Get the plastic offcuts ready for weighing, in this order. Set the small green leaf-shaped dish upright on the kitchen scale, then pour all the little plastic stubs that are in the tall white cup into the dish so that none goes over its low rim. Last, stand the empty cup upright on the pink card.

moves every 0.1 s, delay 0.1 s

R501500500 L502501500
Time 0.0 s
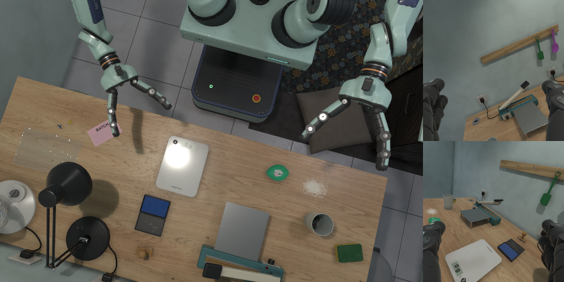C583 R443747297547520414415483450152t500408677i515590678m485590678e427656398 L578691267463514408414531540152t500592677i515409678m485409678e622643408

R505502498500499501500t500504500i500497500m500497500
R511505496501498502500t500507500i500493500m500493500
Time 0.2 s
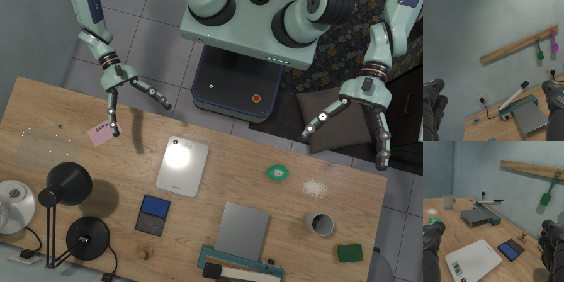C583 R443747297547520414415483449152t500408677i515590678m485590678e427656398 L578691267463514408414531540152t500592677i515409678m485409678e622643408

R521510491502495503500t500510500i500490500m500490500
R531514487503493504500t500510500i500489500m500489500
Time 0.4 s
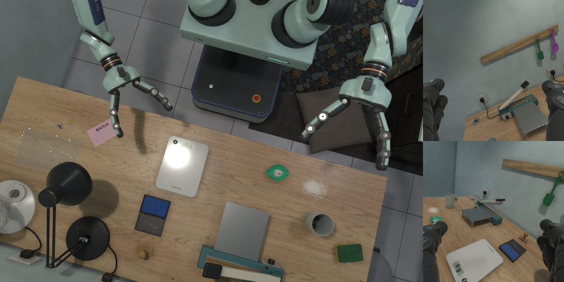C583 R446749296549522415417482448149t500414677i515585679m485585679e427656397 L578691267463514408414531540152t500592677i515409678m485409678e622643408

R539519484504491506500t500509500i500489500m500489500
R545521482504490508500t500508500i500489500m500489500
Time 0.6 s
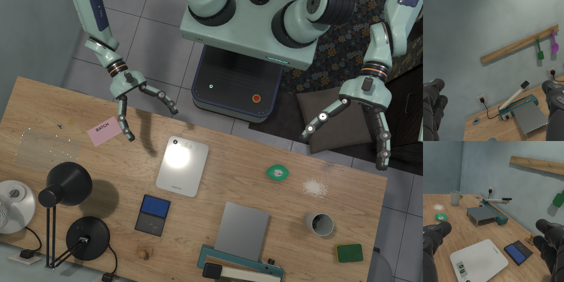C583 R453752294553525419421481442135t500420677i515578679m485578679e427657394 L578691267463514408414531540152t500592677i515409678m485409678e622643408

R548522481504489508500t500506499i500490499m500490499
R550523480505489508500t500506499i500489499m500489499
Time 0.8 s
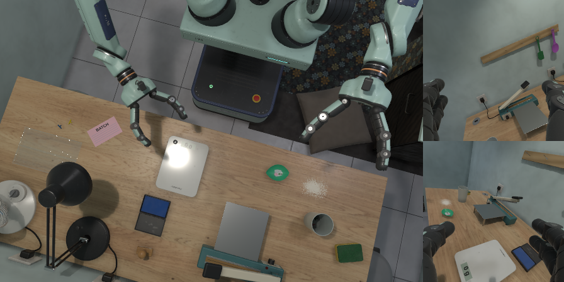C583 R462757290558530424427478436124t500425677i515571679m485571679e427658389 L578691267463514408414531540152t500592677i515409678m485409678e622643408

R549523480505489508500t500506500i500491500m500491500
R549523480504489508500t500507500i500496500m500496500
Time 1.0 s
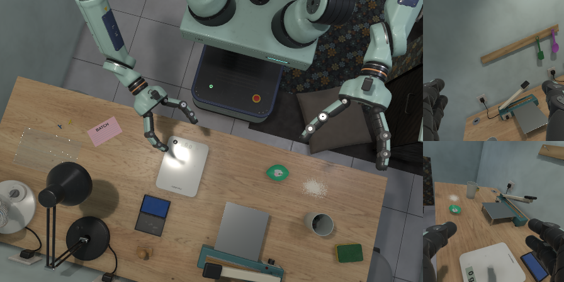C583 R475763285563537432435476428112t500429676i515564678m485564678e429661378 L578691267463514408414531540152t500592677i515409678m485409678e622643408

R549523481504489508500t500508500i500497500m500497500
R549523481505489508500t500499500i500497500m500497500
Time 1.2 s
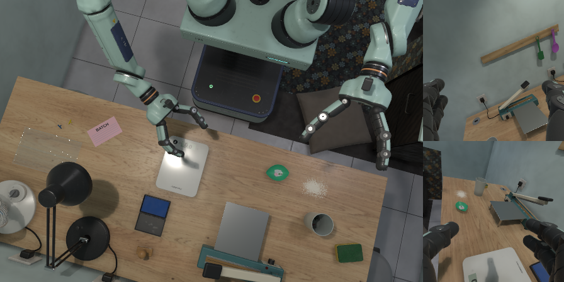C583 R483767282565541436441475423107t500432677i515562678m485562678e430662375 L578691267463514408414531540152t500592677i515409678m485409678e622643408

R549522480505490508500t500500501i500495500m500495500
R549522480504490508500t500499500i500499500m500499500
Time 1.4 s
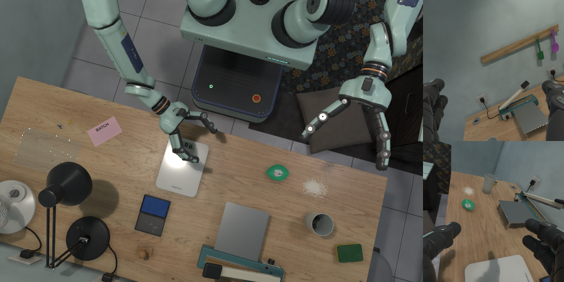C583 R493772278568547443449475418104t500433677i515561678m485561678e433665367 L578691267463514408414531540152t500592677i515409678m485409678e622643408

R549523481504489508500t500506500
R549523481505489508500t500505499i500499500m500499500
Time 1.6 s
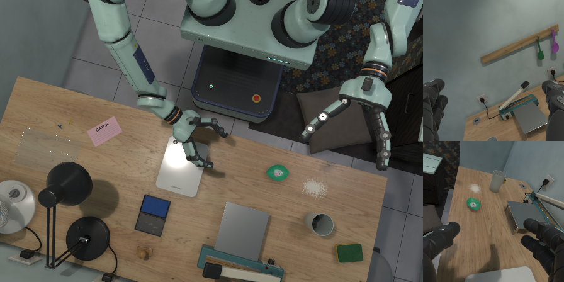C583 R503777274569552450457475413103t500433677i515559678m485559678e438667359 L578691267463514408414531540152t500592677i515409678m485409678e622643408

R549523480505489509500i500501500m500501500
R549523480504489509500
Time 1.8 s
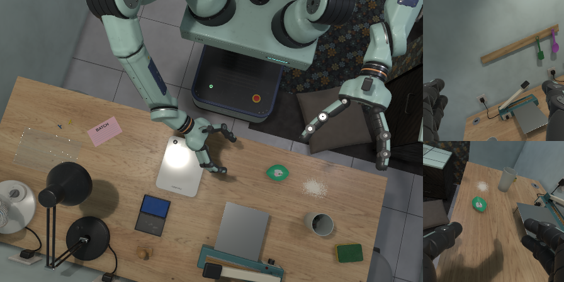C583 R516783269570559460468476408099t500438676i515559678m485559678e448672348 L578691267463514408414531540152t500592677i515409678m485409678e622643408

R549523480504489508500
R549523480504489508500
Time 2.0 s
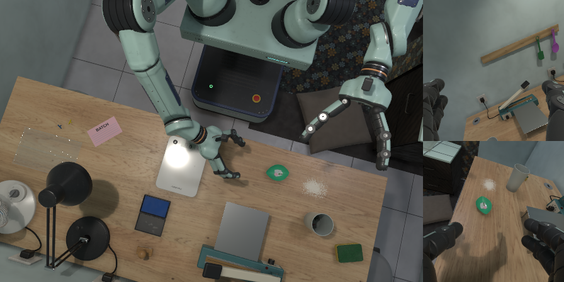C583 R524786267570563466475477406099t500438676i515560678m485560678e453673344 L578691267463514408414531540152t500592677i515409678m485409678e622643408

R550524480504489508500
R549525481504489509500
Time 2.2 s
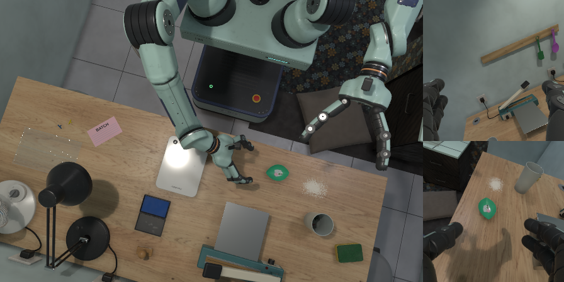C583 R534791263569568474485478404099t500438676i515560678m485560678e464677337 L578691267463514408414531540152t500592677i515409678m485409678e622643408

R546525482504489509500e562524479
R541524484504489509500
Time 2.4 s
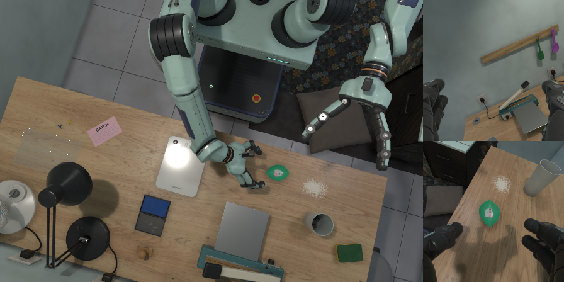C583 R544797259567573482494481402099t500438676i515560678m485560678e477682331 L578691267463514408414531540152t500592677i515409678m485409678e622643408

R532521489504490508500
R521518493503491507500
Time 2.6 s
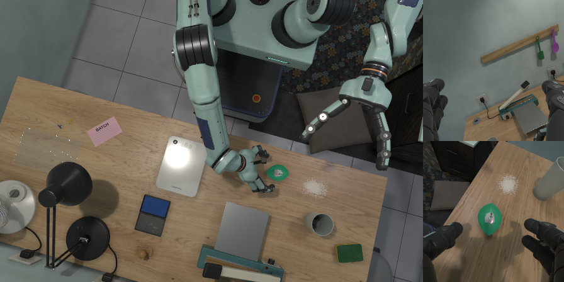C583 R552802256563577490504484401099t500438676i515560678m485560678e490688328 L578691267463514408414531540152t500592677i515409678m485409678e622643409

R511514496502493505500
R506510498501496503500
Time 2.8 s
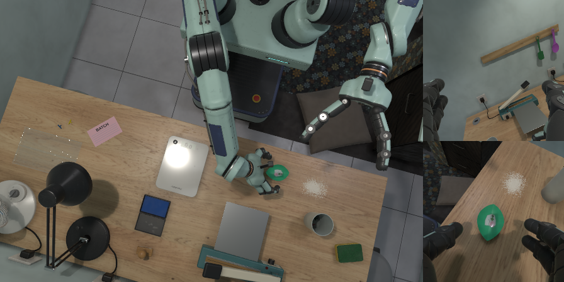C583 R556805255560580496511487401099t500438676i515560678m485560678e497693325 L578691267463514408414531540152t500592677i515409678m485409678e622643409

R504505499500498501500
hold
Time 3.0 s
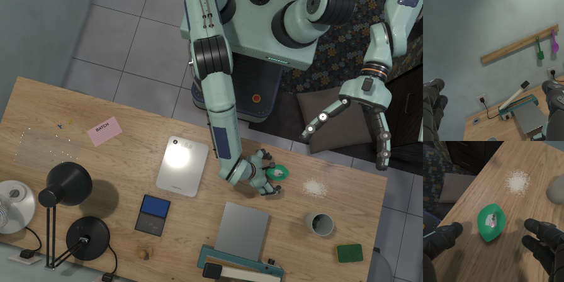C583 R556807255559581498513488402099t500438676i515560678m485560678e500696324 L578691267463514408414531540152t500592677i515409678m485409678e622643409

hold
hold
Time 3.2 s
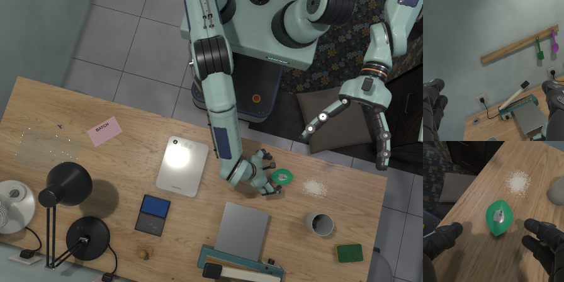C583 R557807255559581498514488402099t500438676i515560678m485560678e500696324 L578691267463514408414531540152t500592677i515409678m485409678e622643409

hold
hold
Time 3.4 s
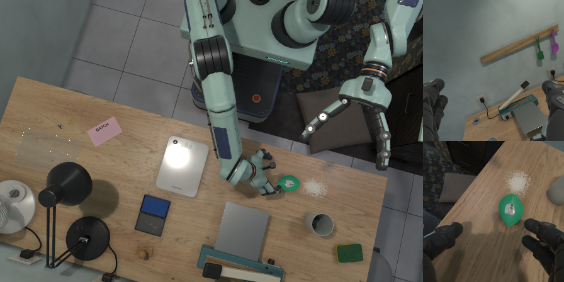C583 R557807255559581498514488402099t500438676i515560678m485560678e500696324 L578691267463514408414531540152t500592677i515409678m485409678e622643408

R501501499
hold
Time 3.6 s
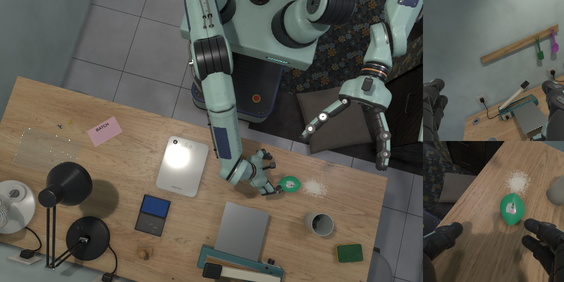C583 R557807255559581498514488402099t500438676i515560678m485560678e500696324 L578691267463514408414531540152t500592677i515409678m485409678e622643408

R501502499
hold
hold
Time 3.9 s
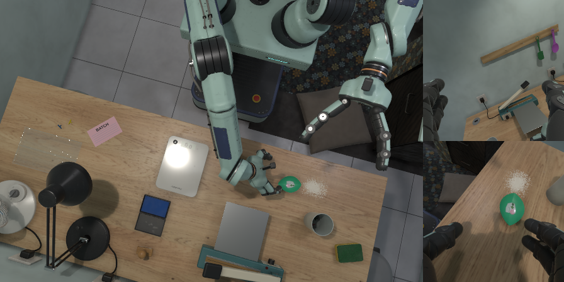C583 R557807255559581498514488402099t500438676i515560678m485560678e500696324 L578691267463514408414531540152t500592677i515409678m485409678e622643408

R502500499i500499500m500499500
R508500497t500504500i500496500m500496500
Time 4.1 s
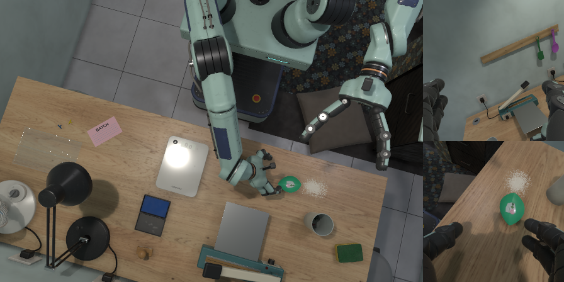C583 R557807255559581498514488402099t500438676i515560678m485560678e500697324 L578691267463514408414531540152t500592677i515409678m485409678e622643408

R515501493t500507500i500492500m500492500
R525501489500501501500t500510500i500490500m500490500
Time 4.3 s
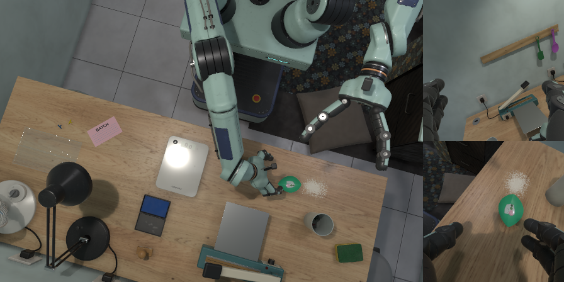C583 R560807254559581498514488402093t500441676i515557678m485557678e502698324 L578691267463514408414531540152t500592677i515409678m485409678e622643408

R532501485t500510500i500495500m500495500
R537504483500501500500i500495500m500495500
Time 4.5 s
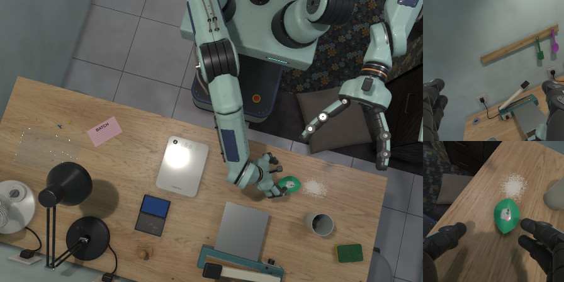C583 R564807252558581498513488402084t500446676i515552678m485552678e504700324 L578691267463514408414531540152t500592677i515409678m485409678e622643409

R534509483500502500500t500499500i500496500m500496500
R527516487t500501500i500493500m500493500
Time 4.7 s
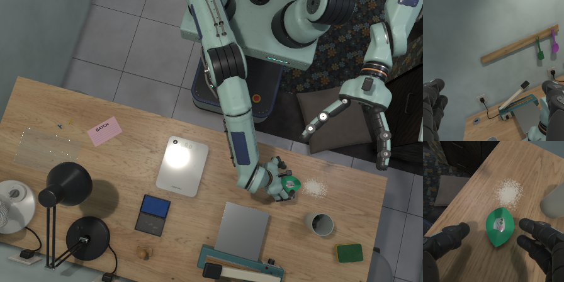C583 R572808248558581498513488401078t500450676i515550678m485550678e510705323 L578691267463514408414531540152t500592677i515409678m485409678e622643409

R518521491i500498500m500498500
R509522494t500504500i500499500m500499500
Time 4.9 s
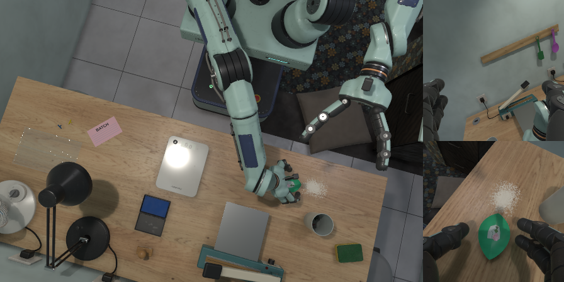C583 R577813246558582498512489401074t500449676i515546678m485546678e515714322 L578691267463514408414531540152t500592677i515409678m485409678e622643409

R503520497t500502500i500501500m500501500
R501515499i500501500m500501500
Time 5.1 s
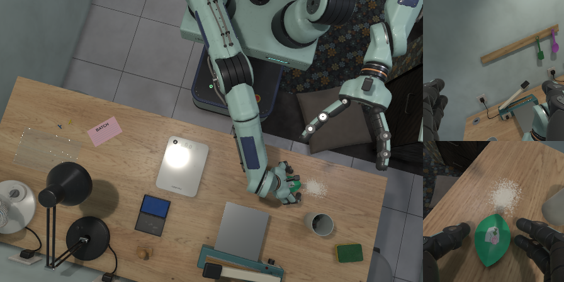C583 R578816245558581497512489401073t500451676i515547678m485547678e515717321 L578691267463514408414531540152t500592677i515409678m485409678e622643409

R501511500
hold
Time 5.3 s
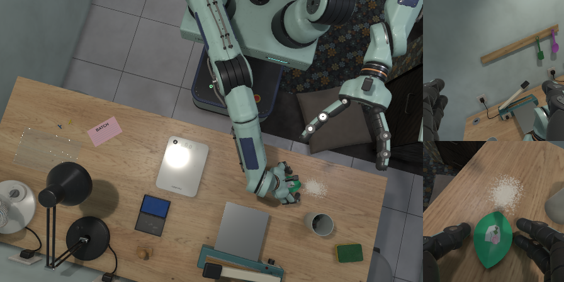C583 R578818245558581497512488401073t500451676i515547678m485547678e515719321 L578691267463514408414531540152t500592677i515409678m485409678e622643409

R501503499
hold
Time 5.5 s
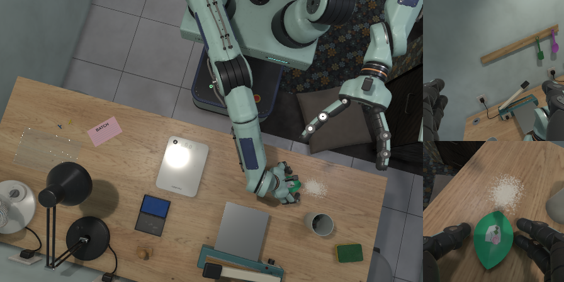C583 R578819245558581497511488401073t500451676i515547678m485547678e515719321 L578691267463514408414531540152t500592677i515409678m485409678e622643408

Rt500499501
hold
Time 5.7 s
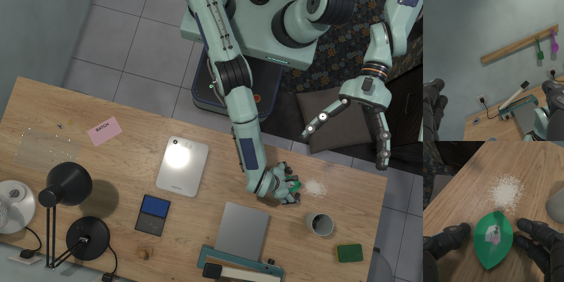C583 R578819245558581497511488401073t500451676i515547678m485547678e515720321 L578691267463514408414531540152t500592677i515409678m485409678e622643408

Rt500503500i500497500m500497500
R501502500t500507500i500495500m500495500
R501501500t500505500
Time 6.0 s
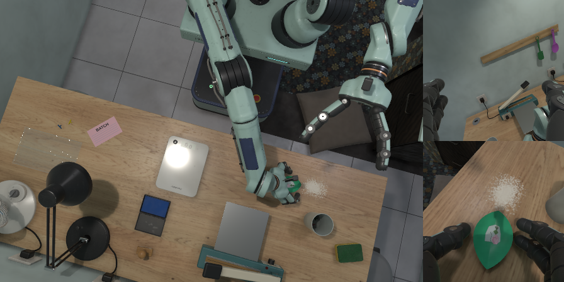C583 R578819245558581497511489401072t500452677i515546678m485546678e515720321 L578691267463514408414531540152t500592677i515409678m485409678e622643408

R501501499t500505500i500495500m500495500
Rt500505500i500495500m500495500
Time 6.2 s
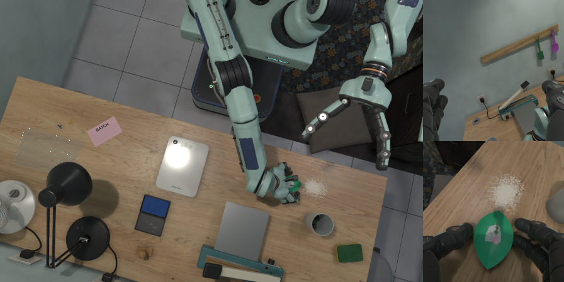C583 R578819245558581497511488401065t500456677i515543678m485543678e515720321 L578691267463514408414531540152t500592677i515409678m485409678e622643408

Rt500505500i500495500m500495500
Rt500501500i500499500m500499500
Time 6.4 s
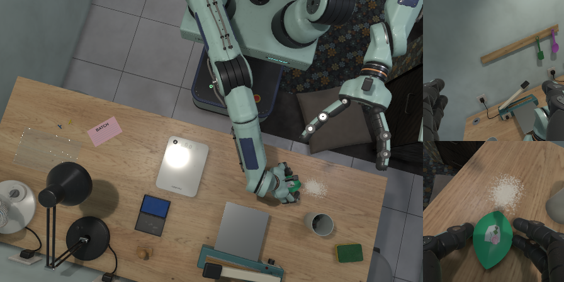C583 R578819245558581497511488401061t500457677i515540678m485541678e515719321 L578691267463514408414531540152t500592677i515409678m485409678e622643409

Ri500501500
Ri500502500
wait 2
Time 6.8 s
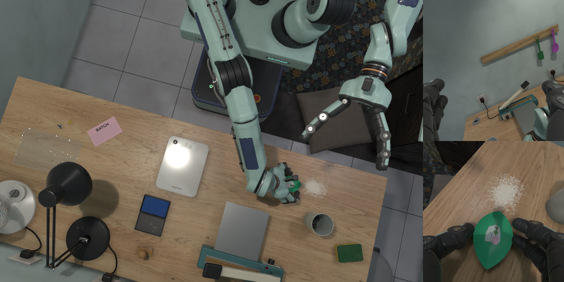C583 R578819245558581497511488401061t500457677i515540678m485542678e515719321 L578691267463514408414531540152t500592677i515409678m485409678e622643409

R498496500500501500500 Lt500496500i500504500m500504500
R495490500500502500500 Lt500493500i500507500m500507500
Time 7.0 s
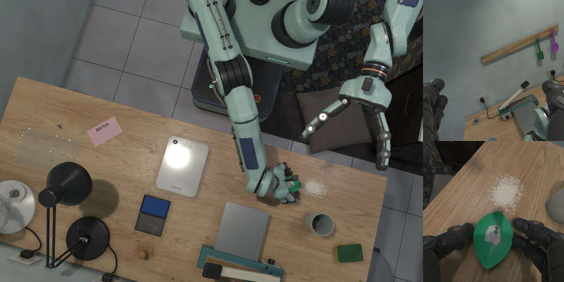C583 R578819245558581497511488401061t500457677i515541678m485542678e515719321 L578691267463514408414531540152t500592677i515409678m485409678e622643409

R490484501500503500500t500501500m500498500e494474505 Lt500490500i500510500m500510500
R484481502500505500500 Lt500490500i500510500m500510500
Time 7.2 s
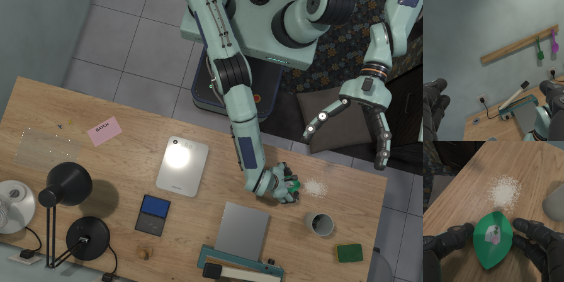C583 R576815245558581495509488401061t500457677i515541678m485542678e514714321 L578691267463514408414531540146t500585677i515417678m485417678e622643408

R473482503500509500500i500499500 Lt500490500i500510500m500510500
R462486505500512500500 L502502499t500493500i500504500m500504500
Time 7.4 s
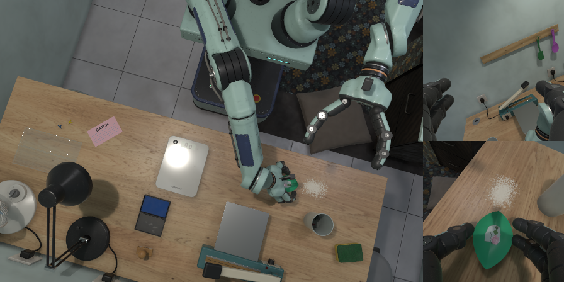C583 R572812245558581493505488401061t500457677i515541678m485541678e513710322 L578691267463514408414531540136t500580677i515422678m485422678e622643408

R453490507501514500500 L503506496501500500500t500498500i500504500m500504500
R448493507501515501500 L506513493503499501500t500501500
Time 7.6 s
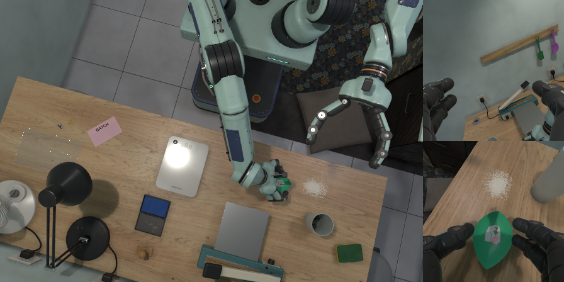C583 R563809247557581487495487401061t500457677i515540678m485541678e508702324 L578692267463514408414531540128t500575677i515425678m485425678e622643408

R446497507501516501500 L509524488504498501500t500500499
R447499508500516500500e465474509 L512533483506497501500t500501500i500501500m500501500
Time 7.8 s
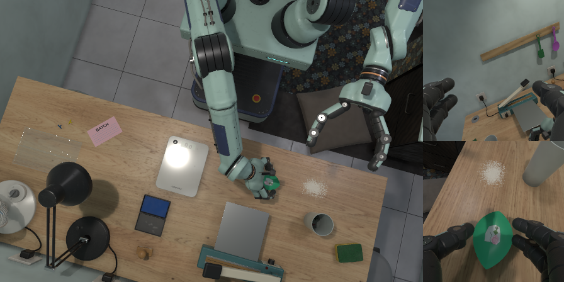C583 R552807248555581481484488402061t500457677i515540678m485541678e501694325 L579695265463516408413530540128t500577677i515426678m485426678e623642406

R446500507500517500500 L514541479508496501500t500500499
R446501507501517501500 L516545477508496501500i500499500m500499500
